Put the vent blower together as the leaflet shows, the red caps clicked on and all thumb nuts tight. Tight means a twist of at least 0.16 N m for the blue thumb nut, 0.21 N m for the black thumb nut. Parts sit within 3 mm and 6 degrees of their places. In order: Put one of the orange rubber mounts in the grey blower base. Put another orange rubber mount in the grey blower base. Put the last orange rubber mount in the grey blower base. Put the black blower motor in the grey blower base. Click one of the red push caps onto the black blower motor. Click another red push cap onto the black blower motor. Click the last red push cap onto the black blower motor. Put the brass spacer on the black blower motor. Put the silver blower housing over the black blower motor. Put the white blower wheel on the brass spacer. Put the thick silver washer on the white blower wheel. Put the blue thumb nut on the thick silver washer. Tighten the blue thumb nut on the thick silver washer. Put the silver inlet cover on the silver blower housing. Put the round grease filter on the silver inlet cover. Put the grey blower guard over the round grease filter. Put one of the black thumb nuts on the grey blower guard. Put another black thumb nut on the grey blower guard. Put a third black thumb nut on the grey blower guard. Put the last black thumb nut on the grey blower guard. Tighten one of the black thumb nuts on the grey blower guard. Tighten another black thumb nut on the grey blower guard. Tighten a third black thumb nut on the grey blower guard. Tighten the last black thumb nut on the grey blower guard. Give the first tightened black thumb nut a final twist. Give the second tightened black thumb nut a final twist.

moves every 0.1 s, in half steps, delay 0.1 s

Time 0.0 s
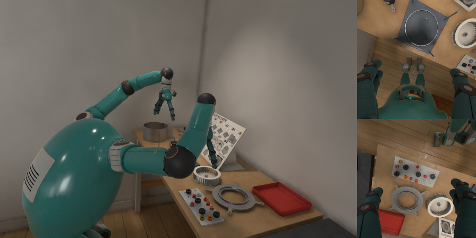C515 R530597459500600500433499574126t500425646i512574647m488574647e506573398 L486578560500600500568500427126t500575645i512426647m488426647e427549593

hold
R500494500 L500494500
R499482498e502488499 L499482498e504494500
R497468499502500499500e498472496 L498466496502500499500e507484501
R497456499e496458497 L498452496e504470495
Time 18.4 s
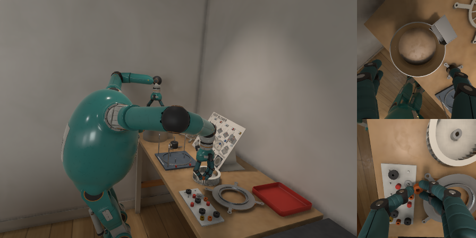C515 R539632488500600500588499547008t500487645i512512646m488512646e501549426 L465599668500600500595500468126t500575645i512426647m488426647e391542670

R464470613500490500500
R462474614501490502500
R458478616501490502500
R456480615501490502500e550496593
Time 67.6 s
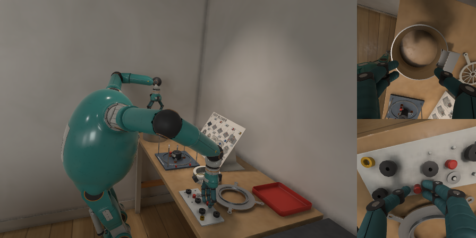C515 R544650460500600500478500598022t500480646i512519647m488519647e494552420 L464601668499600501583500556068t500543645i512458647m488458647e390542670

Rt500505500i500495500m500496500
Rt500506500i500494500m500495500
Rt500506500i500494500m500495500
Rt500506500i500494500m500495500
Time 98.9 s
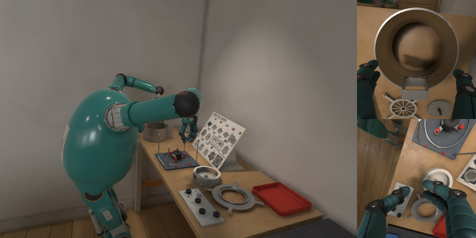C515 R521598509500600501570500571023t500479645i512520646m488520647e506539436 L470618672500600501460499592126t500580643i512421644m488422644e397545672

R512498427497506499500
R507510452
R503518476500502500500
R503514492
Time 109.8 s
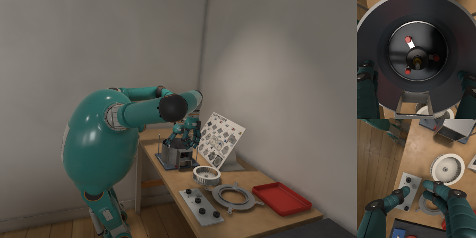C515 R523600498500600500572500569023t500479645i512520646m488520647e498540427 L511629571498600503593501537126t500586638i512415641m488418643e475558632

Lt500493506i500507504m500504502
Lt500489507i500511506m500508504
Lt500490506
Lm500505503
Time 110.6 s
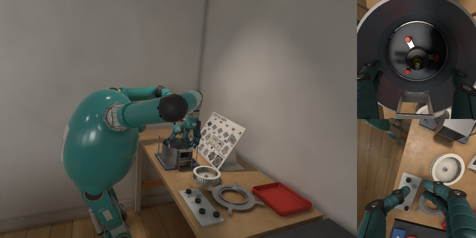C515 R524601499500600500572500569025t500478645i512520646m488520647e499540428 L511628571499600503593500537126t500575646i512425646m488426647e475557632

R547540539500502500500e544506542 L500440504e492460502
R562554551 L497440511
R570566558500502500500 L488444533
R571576560 L476452558
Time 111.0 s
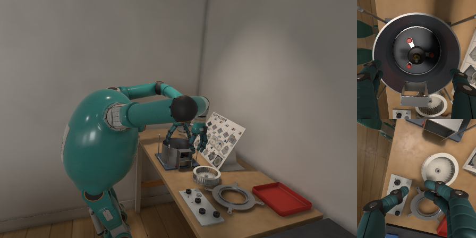C515 R536613509499600500573501568029t500476645i512523646m488523647e511544439 L510615574499600503593500537126t500575646i512425646m488426647e471549636

R565580556 L466458578
R557584549 L461460590
R543580536501502497500e532536549 L456464594500500500500
R531572525 L455468595
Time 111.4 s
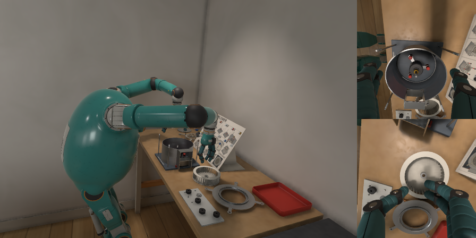C515 R548631519499600499574501568029t500476645i512523646m488523647e521553453 L502606593499600502593500537126t500575646i512425646m488426647e457544651

R516554514 L453472596
R505536504502500499500 L453474596e409482554
R500520500 L453478596500500500500
R500506500 L450480595
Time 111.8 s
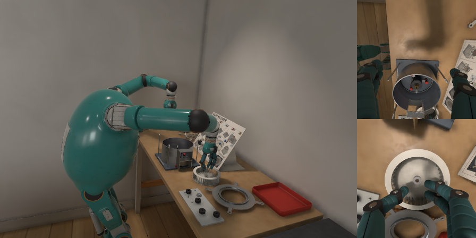C515 R550639521499600500574501567029t500476645i512523646m488523647e523557456 L492600612499600502593500537126t500575646i512425646m488426647e442542662

R500502500 L448486596
L448490592
L452496581
L459504568500500500500
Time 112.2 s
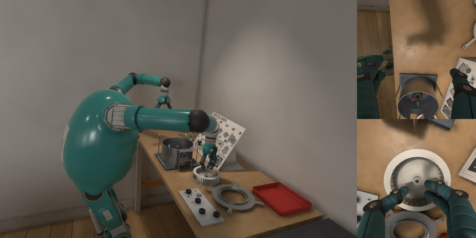C515 R550640521500600500574500568029t500476645i512523646m488523647e523557456 L481598632499600501593500537126t500575646i512425646m488426647e420542670

L475516542
L487522523
L496516509
hold
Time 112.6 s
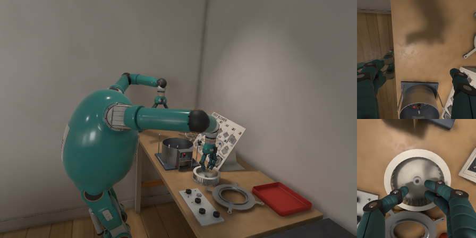C515 R550640521500600500574500568029t500476645i512523646m488523647e523557456 L475601641499600501593500537126t500575646i512425646m488426647e408543672

hold
L500500500
R500502500
R500516500497500499500
R501532502
R501542502498500501500
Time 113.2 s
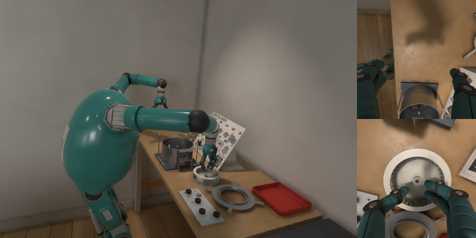C515 R550641521500600499574501568029t500476645i512523646m488523647e523558456 L475601641499600501593500537126t500575646i512425646m488426647e408543672

R500544500
R500540500
R500528500
R500514500
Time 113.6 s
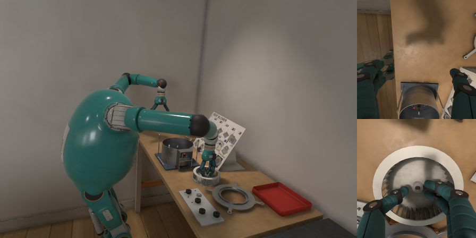C515 R550650521499600498574502568029t500476645i512523646m488523647e524563458 L475601641499600501593500537126t500575646i512425646m488426647e408543672

hold
R500502500
Rt500504500i500497500m500496500
Ri500496500m500495500
Rt500504500i500496500m500495500
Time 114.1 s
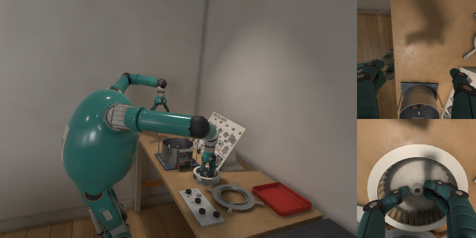C515 R550652521500600498574501568026t500478645i512522646m488521647e524564458 L475601641499600501593500537126t500575646i512425646m488426647e408543672

Rt500504500i500496500m500495500
Rt500504500i500496500m500495500
Rt500504500i500496500m500495500
Rt500504500i500496500m500499500
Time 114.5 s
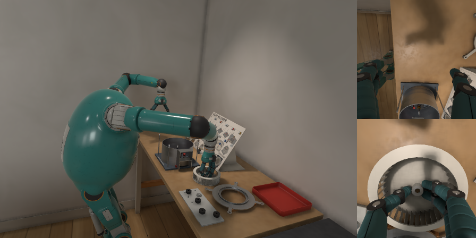C515 R550652521500600498574501568017t500482645i512517646m488517647e524564458 L475601641499600501593500537126t500575646i512425646m488426647e408543672

Rt500499500i500496500
Ri500496500
Rt500506498i500497499m500494498
Rt500517493i500490495m500487495
Rt500526487i500483492m500480492
Rt500526486i500481491m500479491
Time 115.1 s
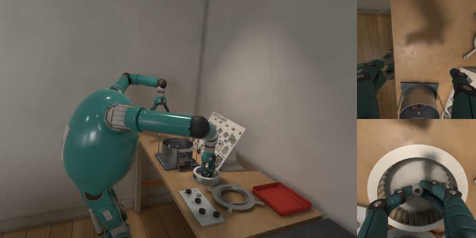C515 R550652521500600498574502568012t500485645i512513646m488515646e524564458 L475601641499600501593500537126t500575646i512425646m488426647e408543672

Ri500482492
hold
hold
R500476500t500524487
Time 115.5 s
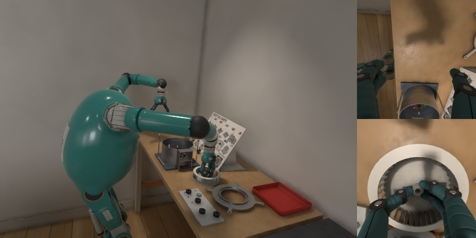C515 R550652521500600498574501568010t500486644i512513646m488514646e524564458 L475601641499600501593500537126t500575646i512425646m488426647e408543672

R500450500
R501422502e494456492
R496404502e491448491
R491392509500496500500e490448494
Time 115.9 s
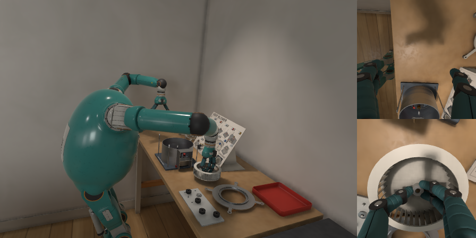C515 R550639521500600499574501568010t500486644i512513646m488514646e523556456 L475601641499600501593500537126t500575646i512425646m488426647e408543672

R484394517498494501500e492450502
R476398528498492501500
R466404540500488500500
R455416552500486500500
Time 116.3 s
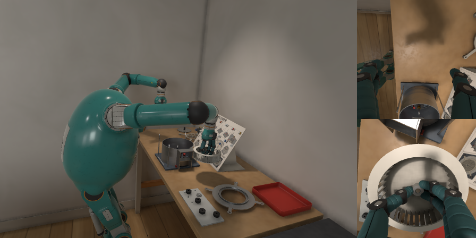C515 R546616526500600498570501571010t500486644i512513646m488514646e521546458 L475601641499600501593500537126t500575646i512425646m488426647e408543672

R447428563498484501500
R441444573498482501500
R436458580501482502500e507474566
R432476582501482502500e506478573
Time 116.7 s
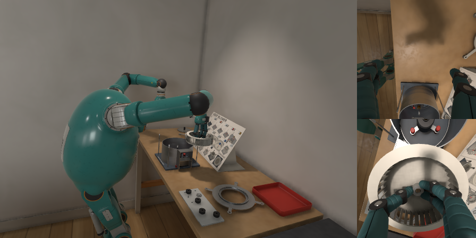C515 R536603539500600498562502579010t500486644i512513646m488514646e522541466 L475601641499600501593500537126t500575646i512425646m488426647e408543672

R430488583500482500500
R429504584500480500500
R432514582501480502500
R443526572501482502500
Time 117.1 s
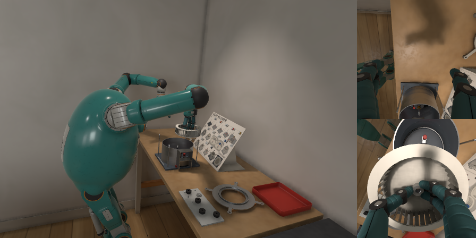C515 R519601559500600498548502588010t500486644i512513646m488514646e524539488 L475601641499600501593500537126t500575646i512425646m488426647e408543672

R455532557501486502500
R471532535500490500500e498510539
R486530516502494499500e500508518
R496518505
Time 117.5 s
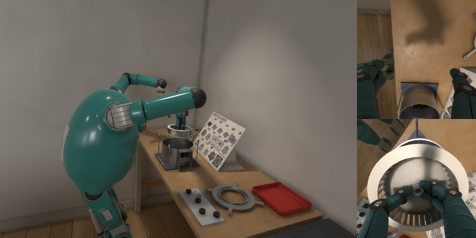C515 R511607570500600497540502592010t500486644i512513646m488514646e524541498 L475601641499600501593500537126t500575646i512425646m488426647e408543672

hold
R500498500
hold
R500502500t500524488i500481491
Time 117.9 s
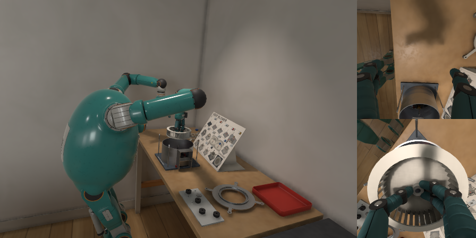C515 R510609570500600498539501592010t500486644i512513646m488514646e524542498 L475601641499600501593500537126t500575646i512425646m488426647e408543672

R501518502
R500538504503500501500
R499552503504500500500
R501556502
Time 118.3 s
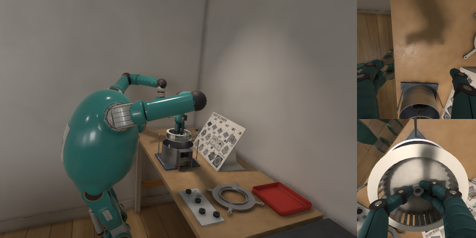C515 R510615571500600500539500592010t500486644i512513646m488514646e524545499 L475601641499600501593500537126t500575646i512425646m488426647e408543672

R500548500
R500536500
R500522500
R500512500
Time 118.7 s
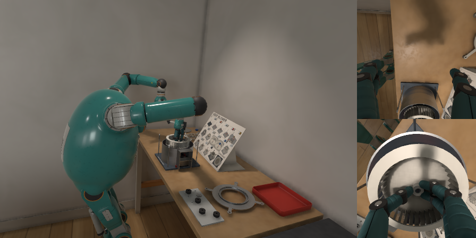C515 R510625571500600500539500592010t500486644i512513646m488514646e526551499 L475601641499600501593500537126t500575646i512425646m488426647e408543672

R500506500
R500506500
R500514500
R500518500e500504504
